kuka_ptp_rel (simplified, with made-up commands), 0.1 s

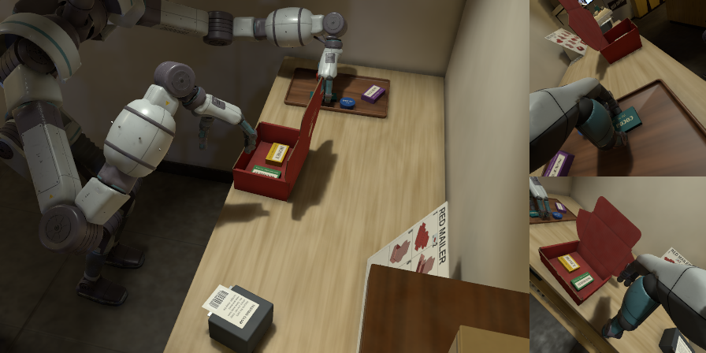R joints 73 48 -25 133 54 -101 38, 618 -201 1030, 0 0 -100, 97 25 0, 101, tips 22 -2 154, 30 118 155, 6 119 155. L joints 79 41 -28 63 85 -94 -77, 814 418 826, 0 0 -100, -13 99 0, 40, tips 22 -27 153, 30 -87 154, 6 -88 154. Torso joints 402. Base. Camera 969 -1324 1979, -15 72 -67, 97 23 2

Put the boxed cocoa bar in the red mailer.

R: PTP_REL {A1 -0.03, A2 0.04, A3 0.05, A4 0.06, A5 0.03, A6 0.01, A7 0.02}
R: GRIP(100.8)
L: PTP_REL {A1 0.64, A2 0.22, A3 0.21, A4 0.68, A5 0.16, A6 -0.82, A7 0.93}
L: GRIP(25.4)
L: SET_thumb({thumb_x -0.1, thumb_y -1.3, thumb_z -0.1})
L: SET_index({index_x 0.0, index_y 1.3, index_z -0.2})
L: SET_middle({middle_x 0.0, middle_y 1.0, middle_z 0.2})
